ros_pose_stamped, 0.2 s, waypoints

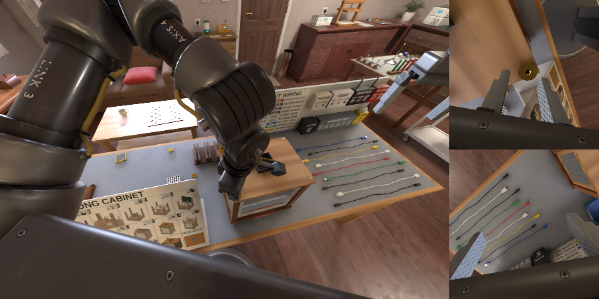R 520 -361 1232, 0 0 -100, 0 100 0, 110. L 312 24 1058, 0 0 -100, -98 21 0, 38. Base. Head 12 50. Camera 125 15 1454, 63 13 -77, 21 -98 0
right_pose: {position: {x: 0.5198, y: -0.3612, z: 1.2320}, orientation: {x: 0.000, y: -1.000, z: -0.001, w: 0.000}}
right_gripper: {position: 0.1100}
left_pose: {position: {x: 0.3120, y: 0.0237, z: 1.0579}, orientation: {x: -0.627, y: 0.779, z: 0.000, w: 0.002}}
left_gripper: {position: 0.0381}
base: {forward: 0.0000, left: 0.0000, turn_left: 0.000}
head: {pan: 0.207, tilt: 0.874}

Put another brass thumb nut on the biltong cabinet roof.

right_pose: {position: {x: 0.5204, y: -0.3602, z: 1.2321}, orientation: {x: 0.000, y: -1.000, z: 0.000, w: 0.000}}
left_pose: {position: {x: 0.3370, y: 0.0599, z: 1.0592}, orientation: {x: -0.658, y: 0.753, z: 0.000, w: 0.002}}
base: {forward: -0.0001, left: 0.0000, turn_left: 0.000}
